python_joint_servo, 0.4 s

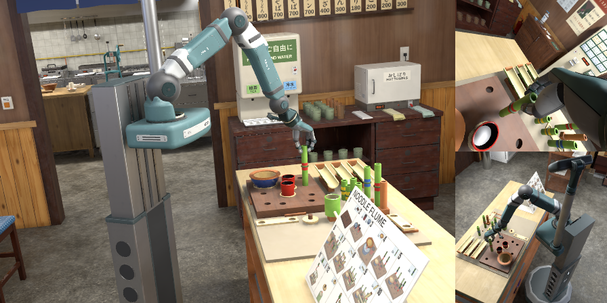R joints -49 50 109 -15 0, 418 435 193, 0 0 -100, 65 76 0, 16, tips 15 32 124, 23 63 125, 6 63 124. Torso joints 861. Base. Camera 880 -1406 736, -38 88 -27, 92 37 -8
arm.servo_j([-0.855, 0.864, 1.896, -0.264, -0.003])
arm.gripper.move(0.016)
arm.move_thumb(0.015, 0.032, 0.124)
arm.move_index(0.023, 0.063, 0.125)
arm.move_middle(0.006, 0.063, 0.124)
torso.move(0.861)
base.move(0.000, 0.000, 0.000)

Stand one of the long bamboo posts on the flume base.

arm.servo_j([-0.854, 0.917, 1.894, -0.332, -0.002])
arm.gripper.move(0.002)
arm.move_thumb(0.016, 0.041, 0.121)
arm.move_index(0.023, 0.059, 0.124)
arm.move_middle(0.006, 0.060, 0.123)
